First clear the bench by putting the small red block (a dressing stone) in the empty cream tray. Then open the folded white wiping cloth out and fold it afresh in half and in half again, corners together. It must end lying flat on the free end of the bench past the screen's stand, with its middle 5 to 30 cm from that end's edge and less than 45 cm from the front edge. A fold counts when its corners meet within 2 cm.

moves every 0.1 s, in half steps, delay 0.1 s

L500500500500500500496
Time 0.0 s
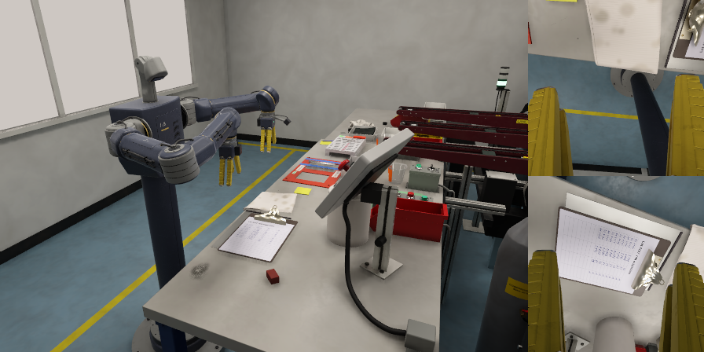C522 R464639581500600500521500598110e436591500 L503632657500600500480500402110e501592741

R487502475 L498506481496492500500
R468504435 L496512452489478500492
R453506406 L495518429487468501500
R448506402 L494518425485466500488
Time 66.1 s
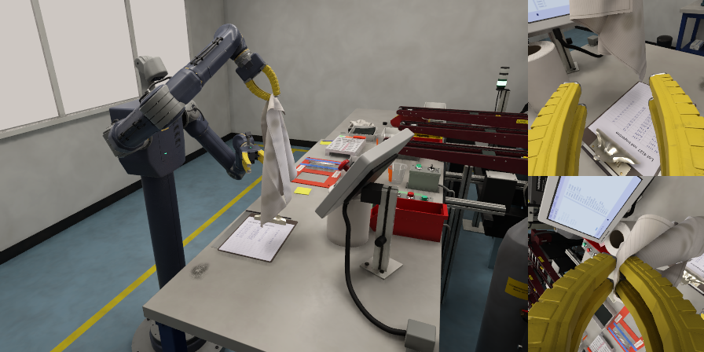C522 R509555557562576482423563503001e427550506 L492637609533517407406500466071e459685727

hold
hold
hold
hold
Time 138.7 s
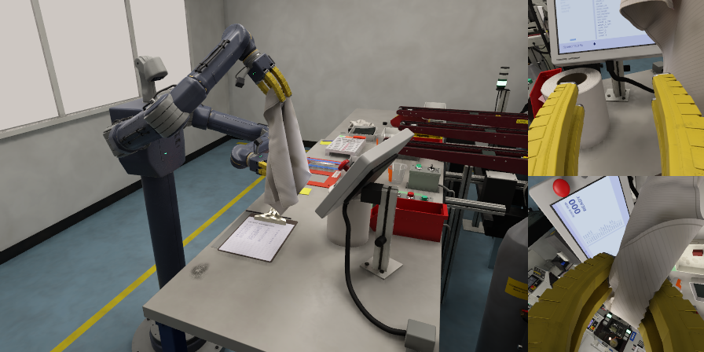C522 R516555547562576483467546583001e430556505 L519628574577503437437500423077e505629692

hold
hold
hold
hold
hold
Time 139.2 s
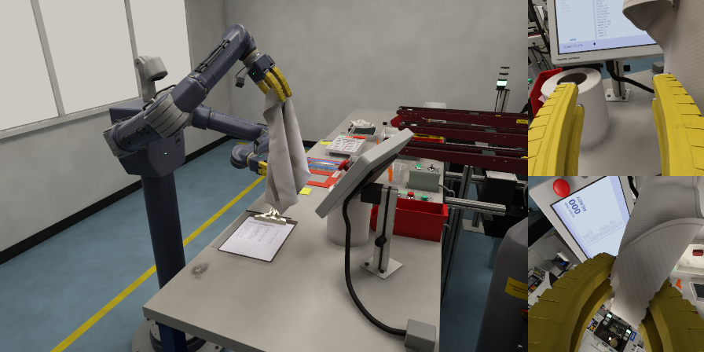C522 R516555547562576483467546583001e430556505 L519628574577503437437500423077e505629692

hold
hold
hold
hold
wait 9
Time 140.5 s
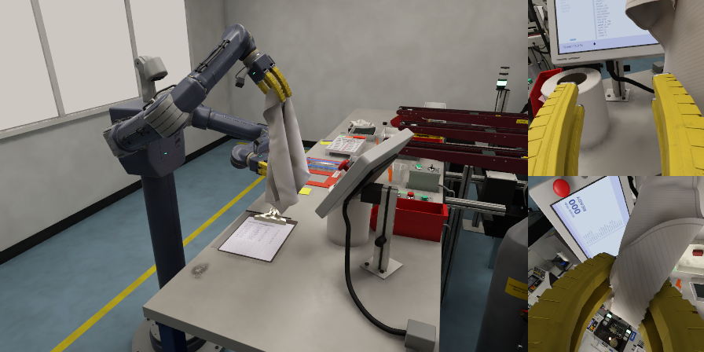C522 R516555547562576483467546583001e430556505 L519628574577503437437500423077e505629692

hold
hold
hold
hold
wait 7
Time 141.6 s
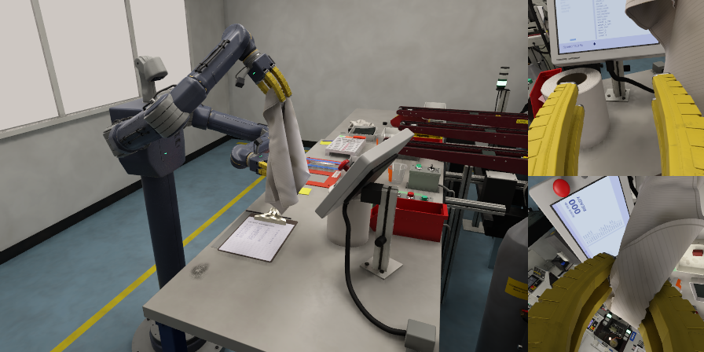C522 R516555547562576483467546583001e430556505 L519628574577503437437500423077e505629692

hold
hold
hold
hold
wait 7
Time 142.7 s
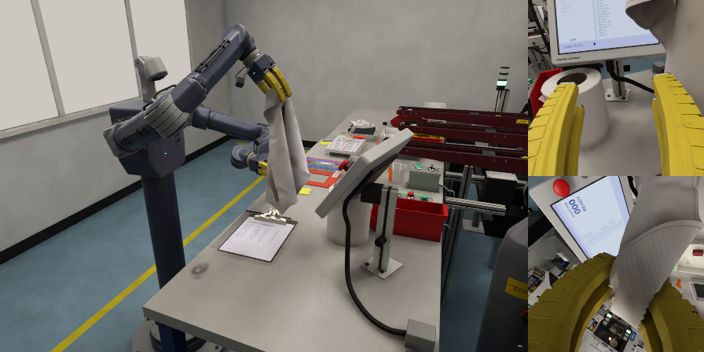C522 R516555547562576483467546583001e430556505 L519628574577503437437500423077e505629692

hold
hold
hold
hold
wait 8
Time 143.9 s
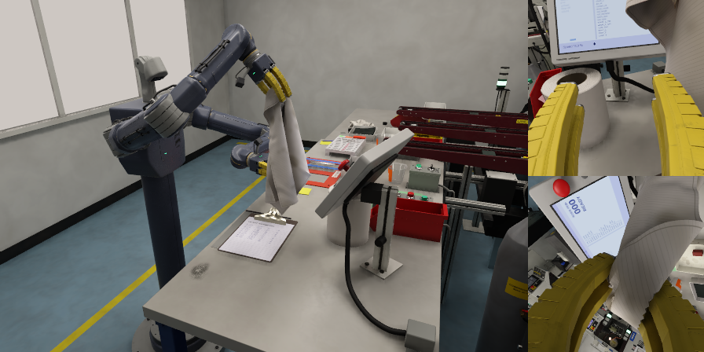C522 R516555547562576483467546583001e430556505 L519628574577503437437500423077e505629692

hold
hold
hold
L486506522509510509495
L471512544519518515492e514452561
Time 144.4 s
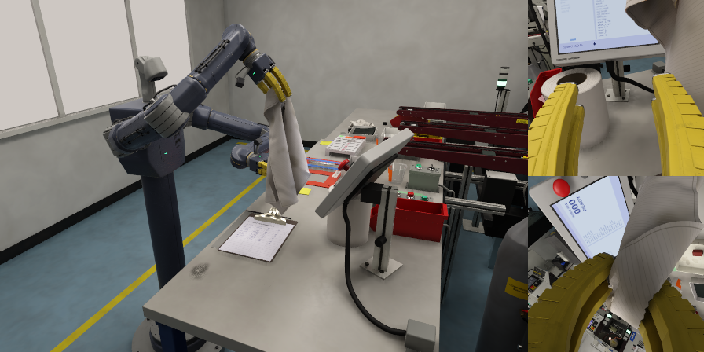C522 R516555547562576483467546583001e430556505 L519628574577503437437500423077e505629692

L464514554522522519500e515438573
L463514552522522519488e512436571
L463516552524522520500
L465514552524522520495
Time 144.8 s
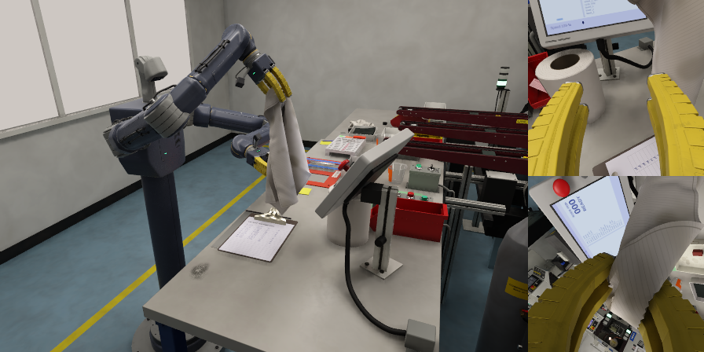C522 R516555547562576483467546583001e430556505 L512631584566522428426502433066e508618706

L466516551524522520500
R500502500 L467516549524522520496
R499514497 L472518542525522518500e496426553
R498530495 L478522534526524514500
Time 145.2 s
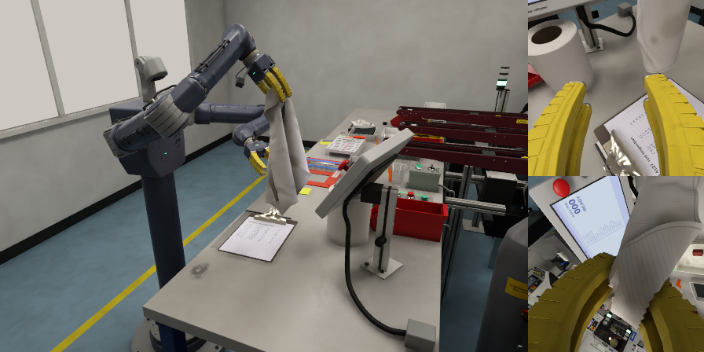C522 R516555547562576483467546583001e430556505 L505634595550542425416502445060e508606720

R498544490 L483526523528524511500
R498550490 L488528517527524508496
R499550488502502501500 L494528513528524506500
R500548485504504502500 L497528512528524506500
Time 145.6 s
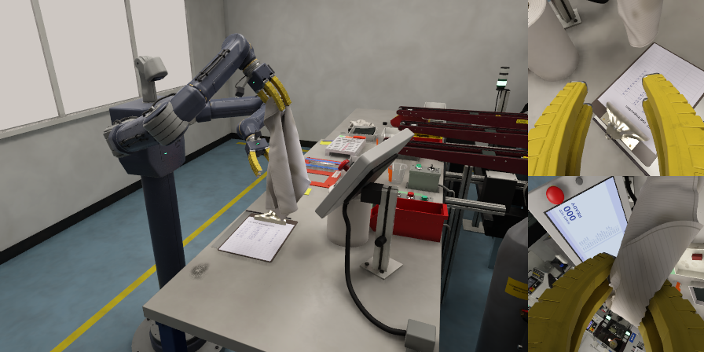C522 R516563546562576483467546583001e429562501 L501640601534560427408504461058e507593725

R502544481505506502500 L496528509528524506500
R502540477506508501500 L494530508528524506496
R503540473508510501500 L494530508526524505500
R506542472508510501500 L496528509526524505497
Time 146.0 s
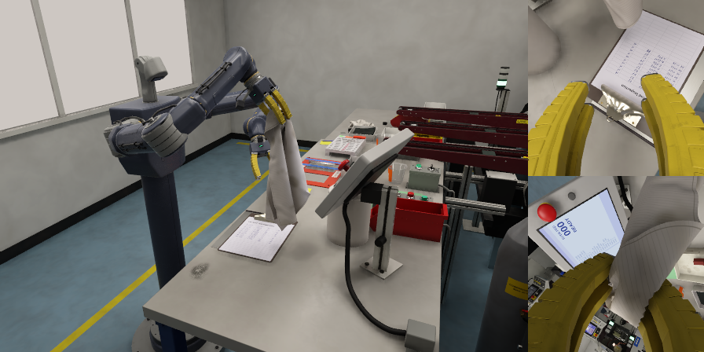C522 R516573542561577483470542586001e428570498 L500646603519574436402507479055e507581723

R508540473508510501500 L497528512529524504500
R506540472508510501500 L497528512529524504500
R504538471509512500500 L496528509527524503500e500468456
R505540474509510500500 L496528509527524503496
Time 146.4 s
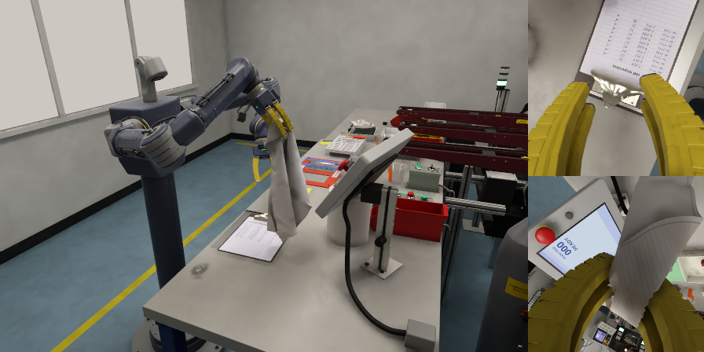C522 R517582536559579483477537590001e427577495 L499652605506586450400506498054e506572716

R505540474510510502500 L496528509529524504500
R505538474508510501500 L496526509526522505500
R503524484504506500500 L497516507516514503500
L498506504
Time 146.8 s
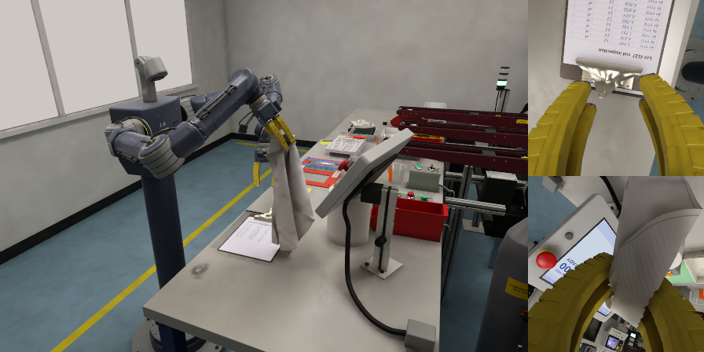C522 R519590530557581484484530594001e425584493 L499658607496594467401501516051e507569706

hold
hold
hold
hold
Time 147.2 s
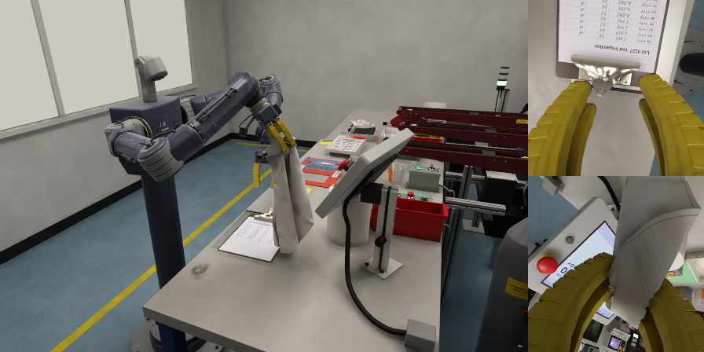C522 R519591529557581484484530594001e425585493 L499659608495595470402500518051e507569705

hold
hold
hold
hold
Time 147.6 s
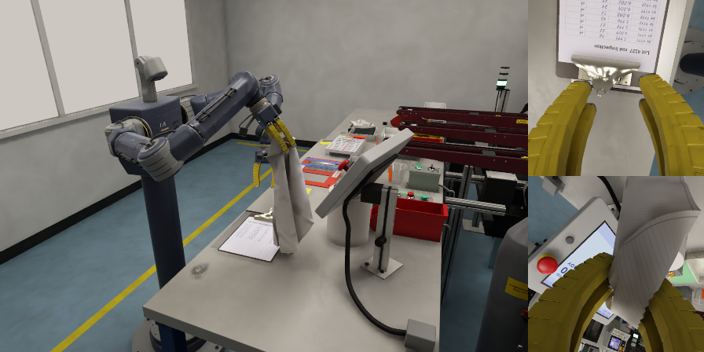C522 R519591529557581484484530594001e425585493 L498659608495595470402500518051e507569705

hold
hold
hold
hold
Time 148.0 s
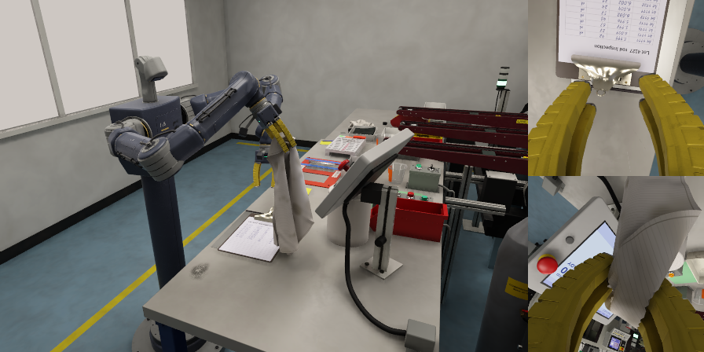C522 R519591529557581484484530594001e425585493 L498659608495595470402500518051e507569705

hold
hold
hold
hold
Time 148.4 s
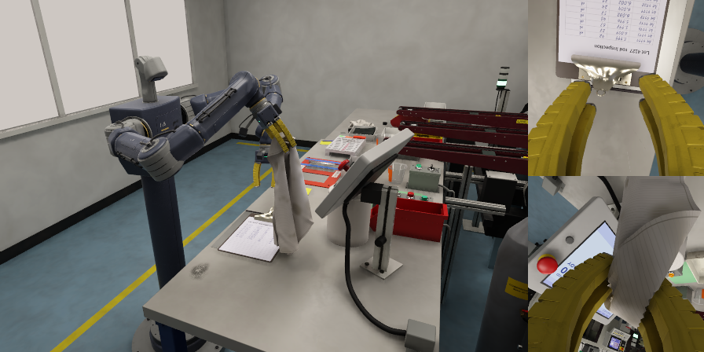C522 R519591529557581484484530594001e425585493 L498659608495595470402500518051e507569705

hold
hold
hold
hold
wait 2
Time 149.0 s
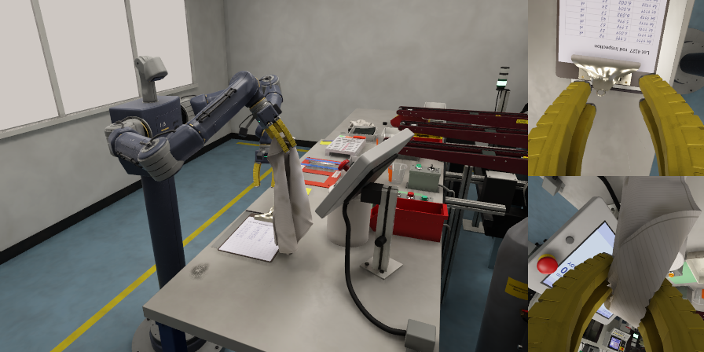C522 R519591529557581484484530594001e425585493 L498659608495595470402500518051e507569705

hold
hold
hold
hold
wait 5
